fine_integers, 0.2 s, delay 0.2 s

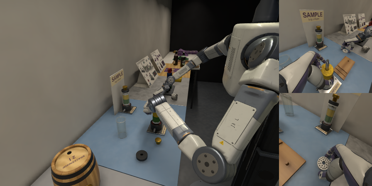R 516 -316 15, -8 30 -95, 96 27 0, 35, tips 15 12 124, 15 80 125, 6 44 74, -10 40 66, -21 39 60. L 457 -14 136, -24 -55 -80, -92 40 0, 41, tips 15 -8 124, 15 -85 125, 6 -44 74, -10 -41 64, -22 -40 57. Base. Camera 283 722 608, 32 -85 -42, -94 -34 -4
51648,-31613,1475,-17424,-22881,-2789,3473,1519,1195,12423,1485,7973,12543,645,4361,7393,-950,4015,6586,-2114,3885,5961,45736,-1373,13584,14013,-21475,4672,4129,1479,-816,12417,1514,-8524,12531,636,-4366,7388,-1032,-4085,6359,-2189,-3983,5743,0,0,0

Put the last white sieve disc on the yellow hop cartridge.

51670,-31602,1381,-17423,-22891,-2811,1491,1519,1694,12423,1485,7375,12543,646,4363,7404,-950,4015,6593,-2089,3894,5944,45766,-1392,13572,14013,-21474,4669,4142,1474,-828,12419,1519,-8531,12529,637,-4362,7421,-1031,-3984,6620,-2167,-3977,5896,1,16,6
